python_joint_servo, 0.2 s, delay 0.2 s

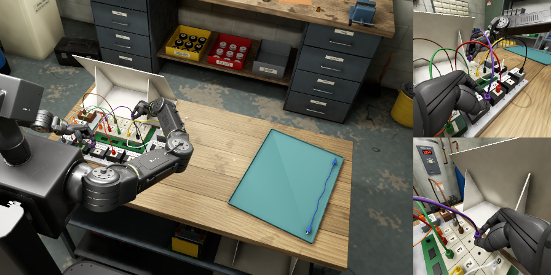R joints 65 25 -77 62 111 -41 0, 612 -14 102, -31 59 -75, 88 47 0, 0, tips 12 30 105, 14 48 105, 5 38 53, -9 36 47, -18 35 43. L joints 73 60 -106 123 45 -17 79, 411 72 104, -23 -63 -75, -94 34 0, 0, tips 12 -31 104, 14 -49 106, 6 -38 52, -9 -36 47, -18 -35 43. Torso joints 799. Base. Camera -373 -599 1214, 65 17 -74, 30 -95 5
right.servo_j([1.131, 0.445, -1.337, 1.088, 1.942, -0.720, 0.001])
right.gripper.move(0.000)
right.move_thumb(0.012, 0.030, 0.105)
right.move_index(0.014, 0.048, 0.105)
right.move_middle(0.005, 0.038, 0.053)
right.move_ring(-0.009, 0.036, 0.047)
right.move_little(-0.018, 0.035, 0.043)
left.servo_j([1.279, 1.055, -1.852, 2.150, 0.790, -0.303, 1.379])
left.gripper.move(0.000)
left.move_thumb(0.012, -0.031, 0.104)
left.move_index(0.014, -0.049, 0.106)
left.move_middle(0.006, -0.038, 0.052)
left.move_ring(-0.009, -0.036, 0.047)
left.move_little(-0.018, -0.035, 0.043)
torso.move(0.799)
base.move(0.000, 0.000, 0.000)

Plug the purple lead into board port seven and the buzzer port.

right.servo_j([1.108, 0.432, -1.326, 1.061, 1.947, -0.721, -0.035])
right.move_thumb(0.016, 0.056, 0.092)
right.move_index(0.018, 0.024, 0.092)
right.move_middle(0.005, 0.037, 0.053)
left.servo_j([1.282, 1.034, -1.871, 2.102, 0.809, -0.272, 1.357])
left.move_thumb(0.016, -0.056, 0.092)
left.move_index(0.018, -0.023, 0.093)
